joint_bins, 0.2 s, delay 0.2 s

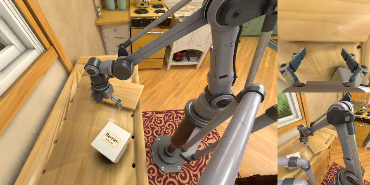R joints -38 26 126 0 90 -75, 371 290 29, 0 0 -100, -92 -40 0, 106. Camera 51 422 497, 43 -48 -76, -75 -66 0

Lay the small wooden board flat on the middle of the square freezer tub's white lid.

138 126 132 128 128 116 255
